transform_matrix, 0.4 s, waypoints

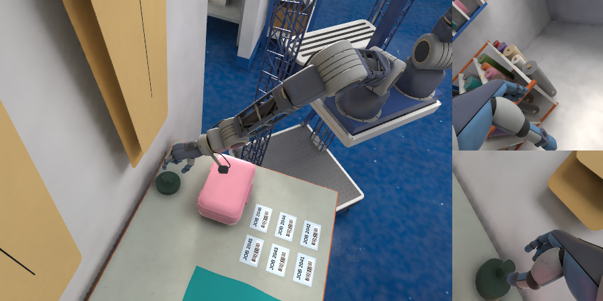R 160 -798 102, -7 -38 -92, -33 -86 38, 30, tips 13 10 105, 13 69 105, 5 37 63, -9 34 56. L 670 -81 566, 51 -85 15, -84 -53 -11, 81, tips 13 10 103, 18 -89 104, 3 -89 105, -11 -90 102. Camera 669 -968 953, -48 33 -81, 45 89 9
right matrix: 0.940 -0.335 -0.071 0.160 -0.336 -0.863 -0.378 -0.798 0.066 0.379 -0.923 0.102; gripper: 0.030; thumb: 0.013 0.010 0.105; index: 0.013 0.069 0.105; middle: 0.005 0.037 0.063; ring: -0.009 0.034 0.056
left matrix: -0.174 -0.843 0.510 0.670 0.065 -0.526 -0.848 -0.081 0.983 -0.114 0.146 0.566; gripper: 0.081; thumb: 0.013 0.010 0.103; index: 0.018 -0.089 0.104; middle: 0.003 -0.089 0.105; ring: -0.011 -0.090 0.102

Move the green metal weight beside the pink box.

right matrix: 0.945 -0.306 -0.119 0.153 -0.328 -0.877 -0.351 -0.811 0.003 0.370 -0.929 0.095; index: 0.013 0.068 0.105
left matrix: -0.175 -0.842 0.510 0.670 0.065 -0.526 -0.848 -0.081 0.982 -0.115 0.147 0.566
